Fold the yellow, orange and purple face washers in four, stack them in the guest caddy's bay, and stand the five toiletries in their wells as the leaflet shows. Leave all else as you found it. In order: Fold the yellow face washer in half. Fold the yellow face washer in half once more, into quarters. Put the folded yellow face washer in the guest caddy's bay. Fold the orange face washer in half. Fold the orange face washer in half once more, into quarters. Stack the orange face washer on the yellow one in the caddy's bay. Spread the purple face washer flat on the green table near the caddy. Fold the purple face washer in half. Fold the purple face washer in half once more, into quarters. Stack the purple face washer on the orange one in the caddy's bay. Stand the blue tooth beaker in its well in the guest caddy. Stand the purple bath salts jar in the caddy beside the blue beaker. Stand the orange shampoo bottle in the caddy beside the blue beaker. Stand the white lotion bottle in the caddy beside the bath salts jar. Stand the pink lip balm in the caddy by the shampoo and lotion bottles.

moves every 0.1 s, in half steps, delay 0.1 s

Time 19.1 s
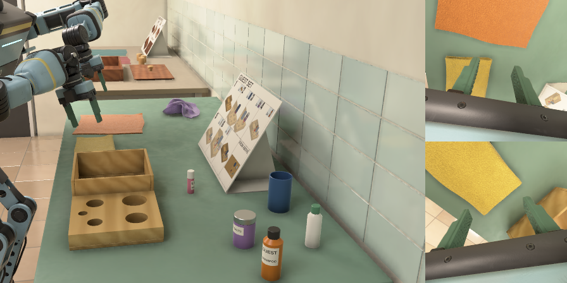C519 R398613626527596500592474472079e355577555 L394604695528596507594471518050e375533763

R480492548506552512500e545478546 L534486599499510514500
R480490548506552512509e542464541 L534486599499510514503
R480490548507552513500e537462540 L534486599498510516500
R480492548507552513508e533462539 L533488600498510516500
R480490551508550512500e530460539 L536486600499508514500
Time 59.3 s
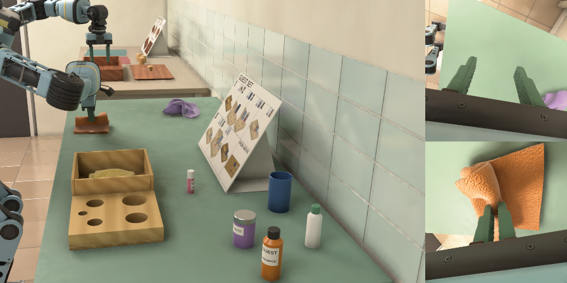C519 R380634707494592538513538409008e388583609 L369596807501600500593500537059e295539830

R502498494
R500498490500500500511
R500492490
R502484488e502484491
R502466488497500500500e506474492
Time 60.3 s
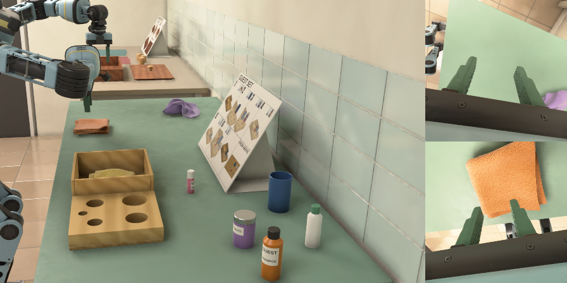C519 R377622707497597522510523403049e392575615 L369596807501600500593500537059e295539830

R474492530465506495540
R484494518480504497529
R493498505491502498500
R497500500
hold
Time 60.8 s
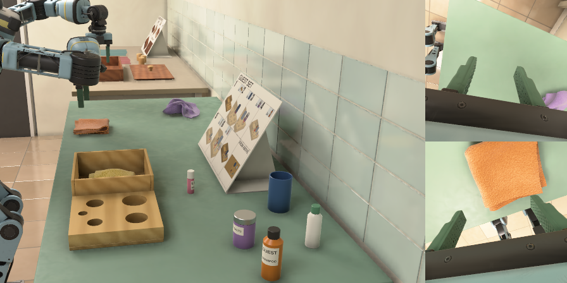C519 R372620712500600500507500400100e395571639 L369596807501600500593500537059e295539830

hold
R509514505500494500462
R518530509500490500500
R524546511499486502500e498514503
R526558513500486500500e496518502
R518560509500490500500
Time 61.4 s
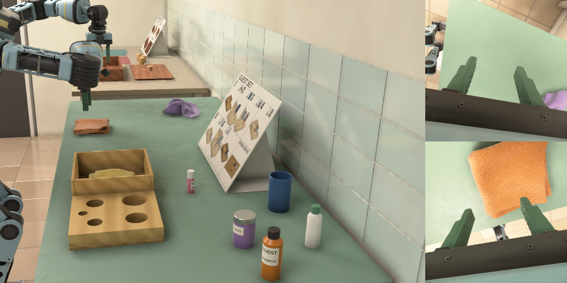C519 R376626714500600500514500401064e395573639 L369596807501600500593500537059e295539830

R509554505500494500500
R503540502
R500524500
R500512500
hold
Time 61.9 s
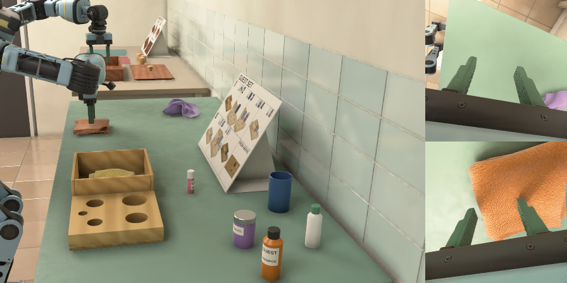C519 R378639715500600500519500402062e394579640 L369596807501600500593500537059e295539830

hold
hold
R500502500
R500506500
R500510500
R500512500
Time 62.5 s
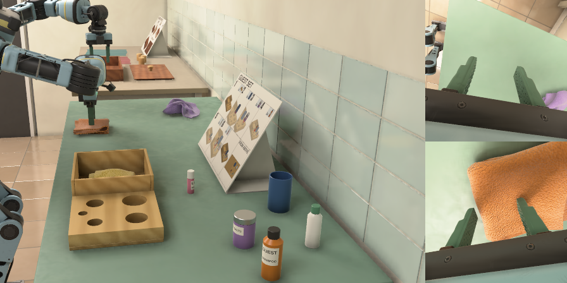C519 R378640715500600500519500402062e393579640 L369596807501600500593500537059e295539830

R500510497500500500488
R502506491
R503502487502500501473
R503502487
R503504487500500500490
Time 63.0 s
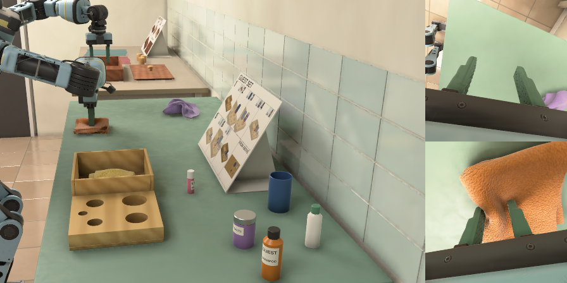C519 R379641713499600500519500402032e393580638 L369596807501600500593500537059e295539830

R503506487500500500490
R503506487500500500490
R503504490500500500490
R502504491500500500491
R502506491500500500493
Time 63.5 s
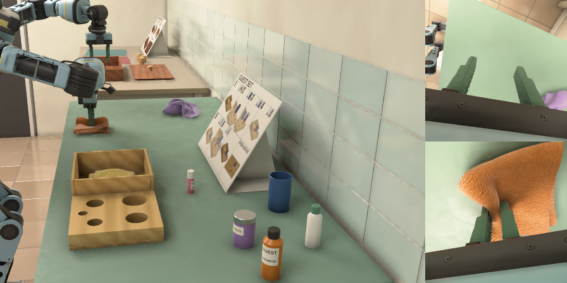C519 R379641711499600501519501402012e393580635 L369596807501600500593500537059e295539830

R502506494498500499494
R501506496498502499494
R501506496499502502494
R501506496499500502500
hold
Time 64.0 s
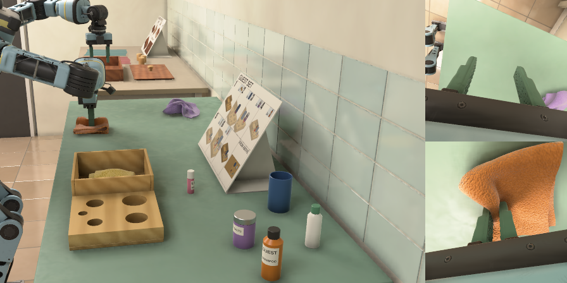C519 R379641710499600500519500402011e393580634 L369596807501600500593500537059e295539830

R501494498500500500500
R501482493
R503462487
R504432482
R506412479
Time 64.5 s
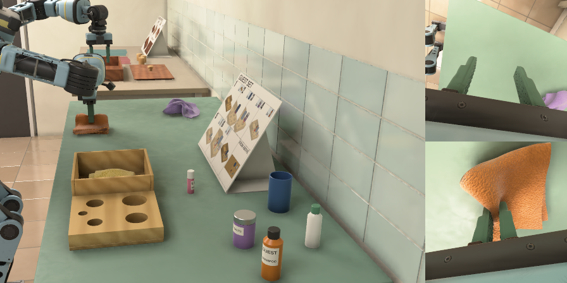C519 R380635708499600500519500402011e394578633 L369596807501600500593500537059e295539830

R510406475500502500500
R522416466500510500500e506450467
R536434457499518502500
R551450446499526502500
R561462439500532500500
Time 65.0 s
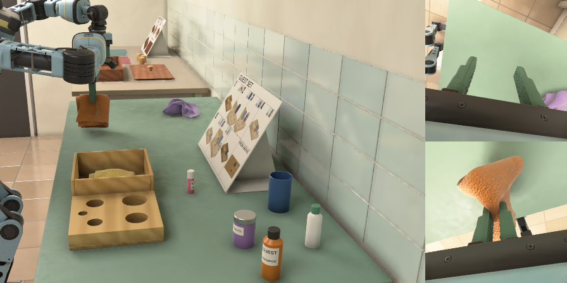C519 R386613699499600500510500400011e395566624 L369596807501600500593500537059e295539830

R567468435500536500500
R567470435500536500500
R567470435498536499500
R568470434498538499500e483478448
R568470434500538500500e482478452
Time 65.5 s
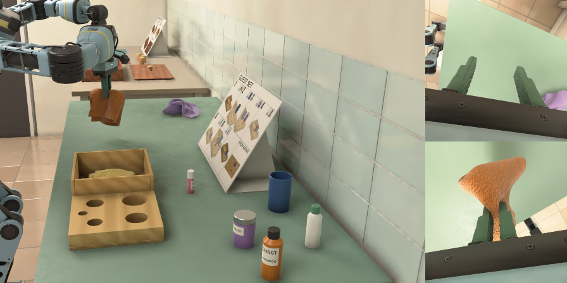C519 R404604681500600500477500403010e391562607 L369596807501600500593500537059e295539830

R567470435500536500500e482482458
R567470435498536499500
R567470435498538499500
R565470437500536500500
R562472437500534500500
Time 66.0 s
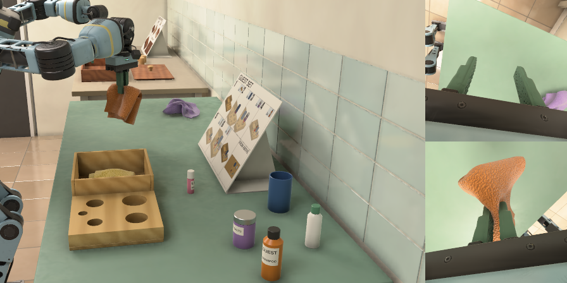C519 R422596662500600500445500416010e387557596 L369596807501600500593500537059e295539830

R552476447498528499500
R537482466498520499500
R521490481500512500500
R508496493500506500500
R501500498
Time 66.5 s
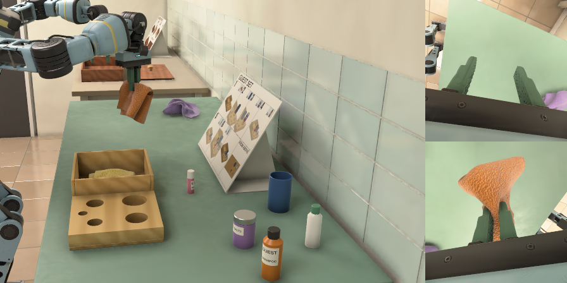C519 R432591652499600500431500428010e385555594 L369596807501600500593500537059e295539830

hold
R500500500500502500500
R500500500
B502500495
B506499485
R502502501500502500500 B511498471
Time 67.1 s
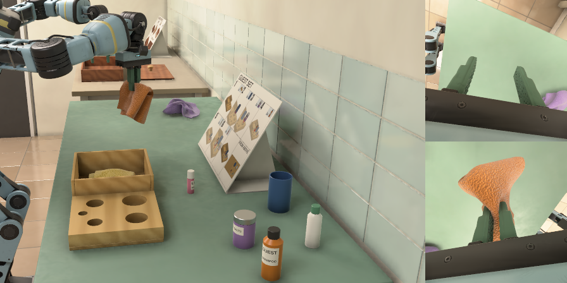C519 R432591651500600500430500429010e385555593 L369596807501600500593499536059e296539830

B515496457
B519495446
B523495438
B525494431
B526493427
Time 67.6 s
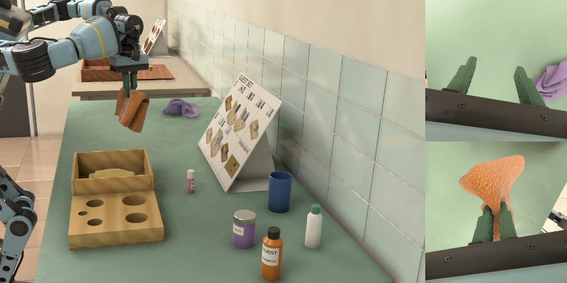C519 R432591626500600500419500442010e376555577 L397595790501600500598499520059e329539825

B526493426
R500500497 B526494429
B524494434
B521495442
B517496452
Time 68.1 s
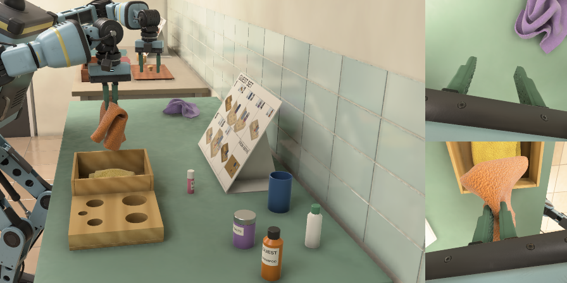C519 R424591587500600500406500466010e357555555 L435596754500600500600500493059e378539807

B513497463
B509498476
B504499489
hold
hold
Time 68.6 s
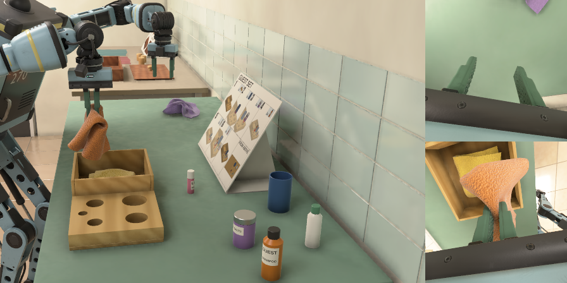C519 R417591570500600500402500478010e346555547 L448596735500600500598500481059e398539794

hold
hold
hold
hold
R500512497
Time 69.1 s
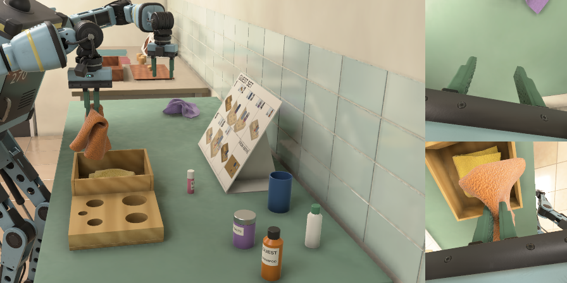C519 R417591570500600500403500478010e346555547 L448596735500600500598500481059e398539794

R498528493
R497550488
R500566484
R507574485499500502500
R513570490498500503500
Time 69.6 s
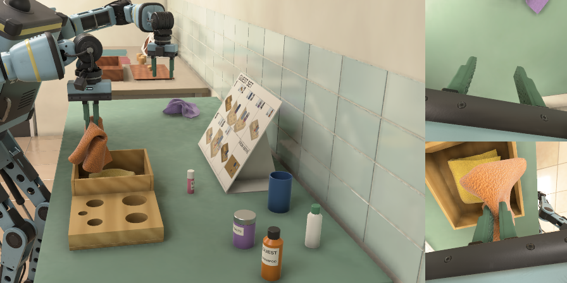C519 R417601568500600500403500478010e344559546 L448596735500600499598500481059e398539794

R524564499497502508500
R533556506497502510500
R538552510497502513500e554512535
R538550510497502513500
R537544509496500512500
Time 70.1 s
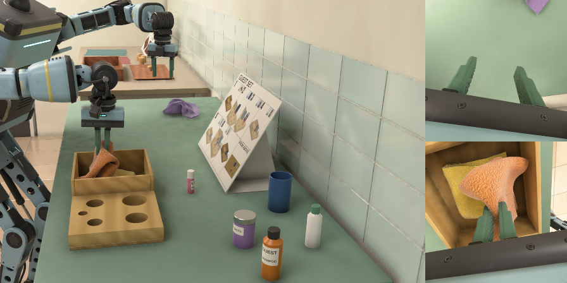C519 R424619568492600499403492478010e353565551 L448596735500600500598500481059e398539794

R531542509496500512500
R525536507495500509500
R521530506497500508500
R515522504
R509514502499500504500
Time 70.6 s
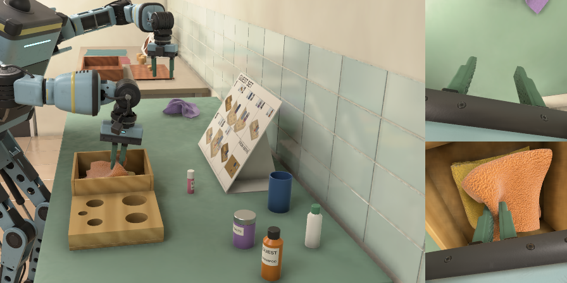C519 R432629570482598496404482478010e366569562 L448596735500600500598500481059e398539794

hold
hold
hold
R501500498500500500510 L501500493500510500507
R501500498500500500529 L501502483500520500513
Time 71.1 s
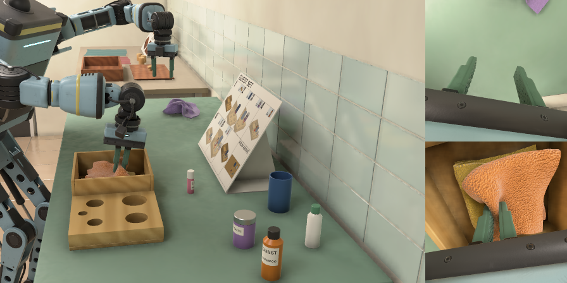C519 R433631570481598496404480478010e367570564 L448596735500600500598500481059e398539794

R500498500 L501504470500536500500
R500494500500500500506 L503504461500550500506
R500482500 L502506456500558500500
R500468500 L502506453500562500506
R497442500502498491500 L503504451500564500500
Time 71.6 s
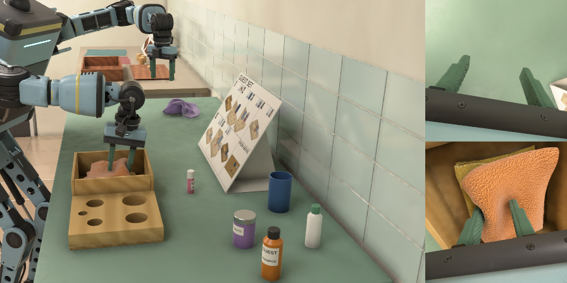C519 R433629570481598496404481478040e367569563 L448597727500600500584500446078e402539789

R492422504504496482512 L502506453500564500506e520496465
R491422518507488478500 L500506452500562500500
R495438539507476478510 L501506450500562500506
R501462567506460487500 L502508453500562500500
R509474591503446492511e518492512 L502504453500562500506
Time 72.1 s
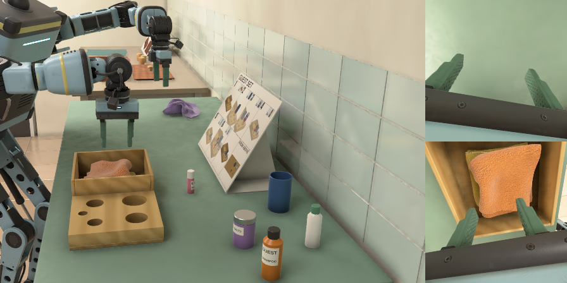C519 R432612574497600499405496468062e359563556 L448598713500600500538500408096e408540778

R510486603501440498500e536492529 L503504454500562500500e517502462
R510488607500438500510e541496538 L503506451500564500506e517500460
R511486608500438500500e545492546 L504502450498564499500e515500461
R511490606500438500511e547494550 L500508452500562500500
R511488606500438500500e546492554 L502506456500558500500
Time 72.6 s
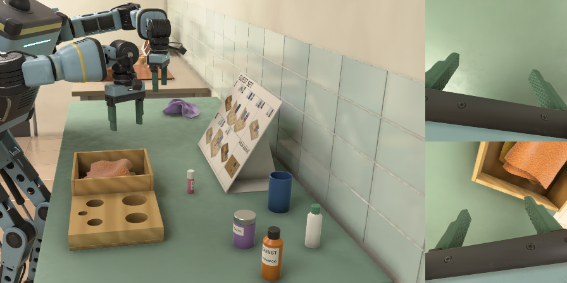C519 R435607601500600499437500422083e369561563 L449600700500600500478500402108e412541767

R511488606500438500510 L501504460500552500500
R511488606500438500500 L501502470500538500500
R511488606500438500506 L501502483500524500500
R510488603500442500500 L501502493
R510490594500446500500 L501500498500502500500
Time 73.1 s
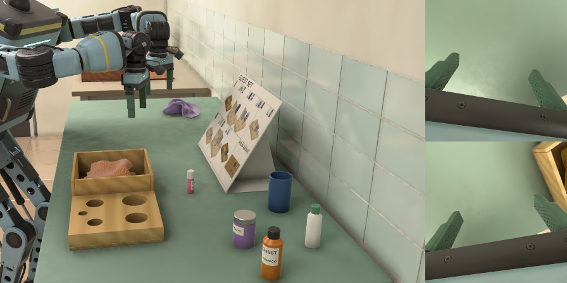C519 R439603631501600500492500400110e381559580 L449601690500600500440500420108e414543759

R507492569500458500500e521488550 L500500500
R504496544500474500500e512488533
R501498521500488500500
hold
hold
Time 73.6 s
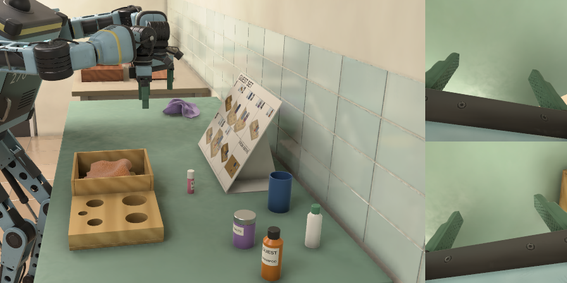C519 R440601647500600499525499403110e387557593 L449600690500600500440500420108e414543759

hold
B500500501
B502503508
B505509521
B509515536
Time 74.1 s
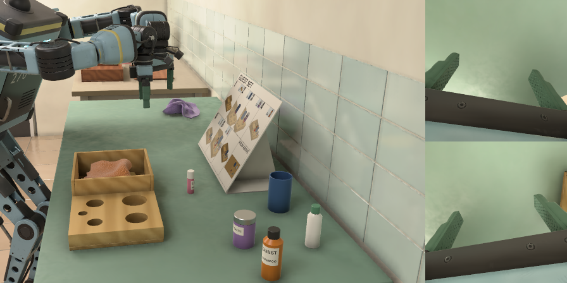C519 R441601649501600500527500404110e388557594 L449600693500600501441501419108e414543760

B512521548
B514525558
R502500501500500500500 B516528566
B517530571
B517531572
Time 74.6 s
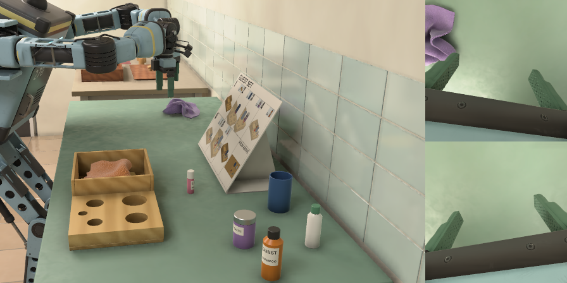C519 R455601691500600500546500411110e412557621 L454601735500600500459500409108e406543790

B516530570
B515527564
B513524555
B510519544
B507513531
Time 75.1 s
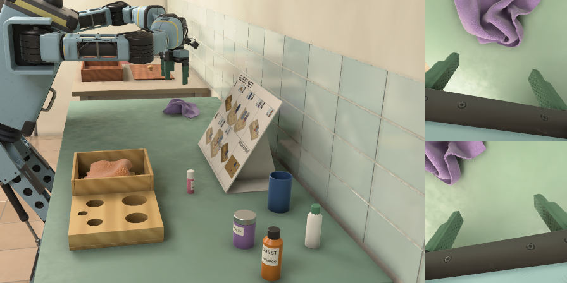C519 R460602741500600500566499425110e436557665 L448601783500600500482500402108e387543826

B504506517
hold
hold
hold
hold
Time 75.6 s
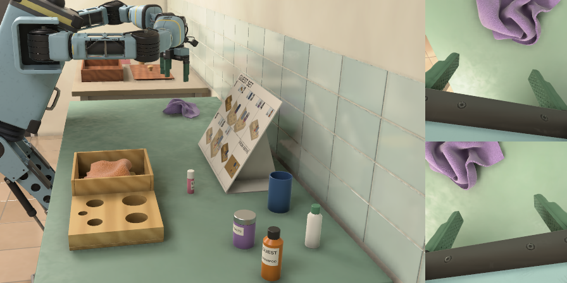C519 R459601749501600500569500428110e439557675 L446601790500600500487500401108e382543834

hold
R513506500500510500466 L499514492500498500469
R530512498500520500460 L501530480500494500460
R552522498500536500460 L500556467500490500460
R570530499500550500460 L499574456500486500460
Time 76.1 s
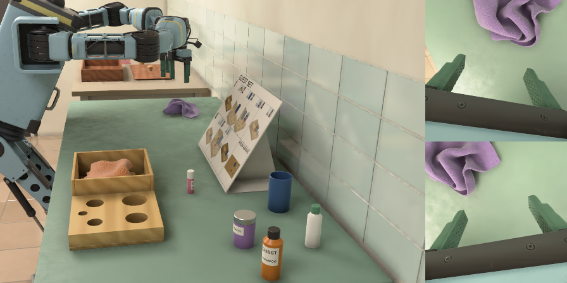C519 R464603749500600500561500421087e439557676 L445605788500600500490500401083e382544833

R577536500500556500460 L497586452500484500460
R574532500500552500463 L498586455498486499466
R554524499501538498500 L499580466498490499500
R532514502501524498500 L501574480498494499500
R514506501501512498500 L500566490e507530488
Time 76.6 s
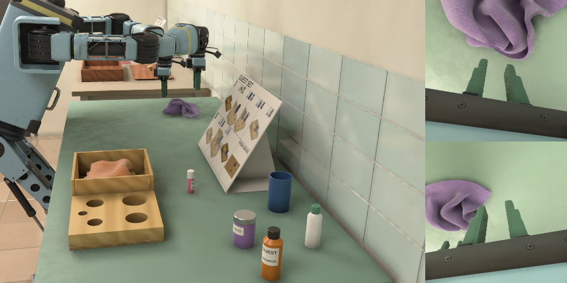C519 R481611748500600500522500402029e437560685 L445628777500600500502500400028e388556827

L498558499500498500500
L500542500
L498528499
L500512500
hold
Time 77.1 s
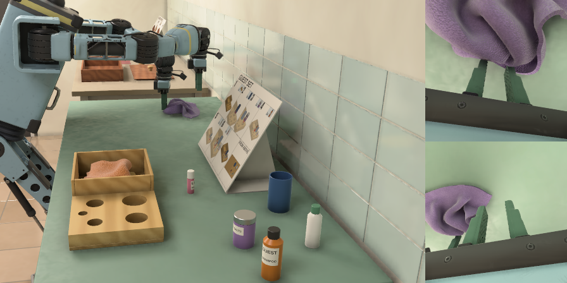C519 R482612749500600500519500402029e437560686 L445640776500600500503500400028e389562824

hold
hold
hold
R501500498
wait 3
L500502500
L500506500
L498508499
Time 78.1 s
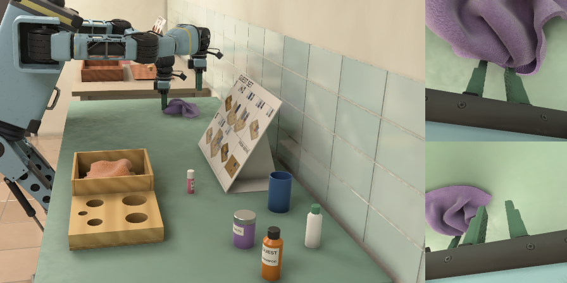C519 R483612748500600500519500402029e437560686 L445640776500600500503500400028e389563824

L498512499
L500514500
L500514500
L500514500
L500514500
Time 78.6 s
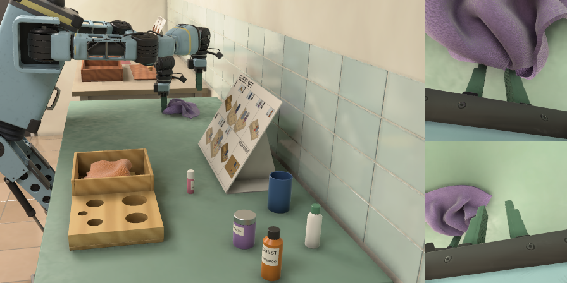C519 R483612748500600500519500402029e437560686 L445643776500600500503500400028e389564824

hold
L500510500
L499508502
hold
hold
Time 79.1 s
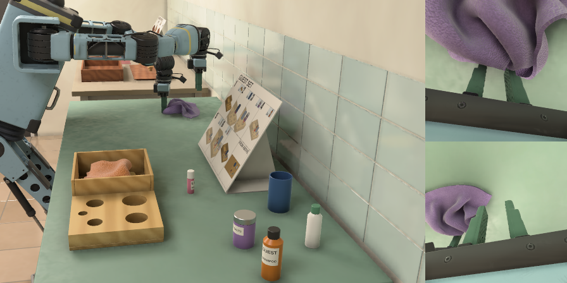C519 R482612748500600500519500402029e437560686 L445643776500600499503499400028e389565824

L500508500502500501492
L500508497
L500506497502500501490
L500506497502500501492
L500506497502500501492
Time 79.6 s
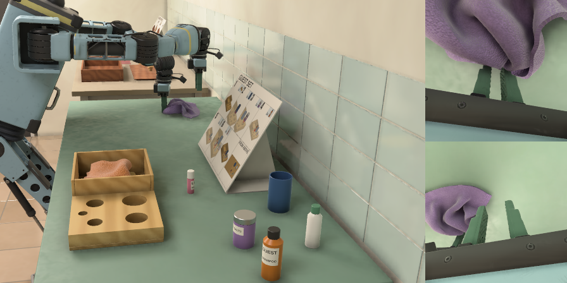C519 R482612748500600500519500402029e437560686 L445643775500600499503499400012e389565824

L498506496
L498508496500500500495
L499506494
L499506494
L498506493
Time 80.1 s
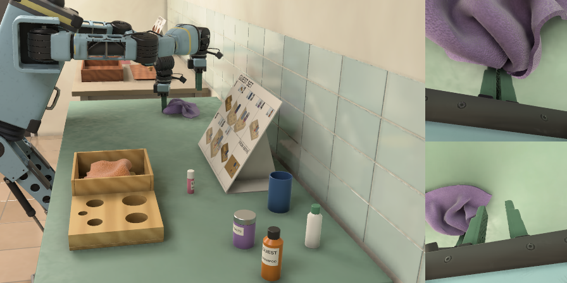C519 R482612749500600500519500402029e437560686 L445643774501600499503499400003e390565823

L498506493
hold
hold
hold
R493514505499500502508 L496500499
R484530513499500502512 L492494501
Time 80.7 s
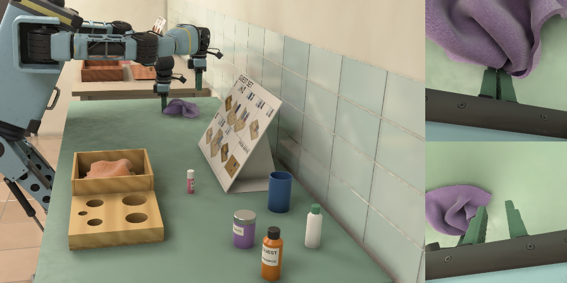C519 R482612748500600500519500402029e437560686 L445643774501600500503500400003e390565823

R471552523 L488482506
R464568530 L483470512
R469578526e491536511 L476466514
R478574518e491532511 L472468516
R491568508e491532508 L471470518
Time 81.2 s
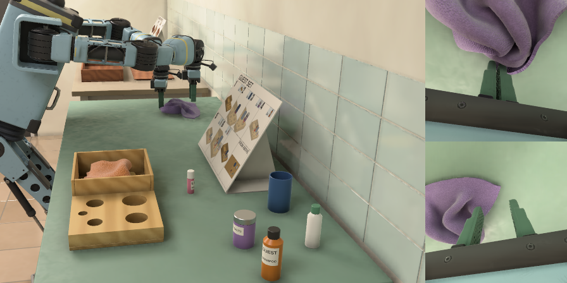C519 R475626754500600500519500402041e435568689 L441638776500600499503499400003e387561827

R498560503e491530508 L471474518
R500546500e492522507 L477482513
R500528500 L487488507
R500514500 L493494505
hold
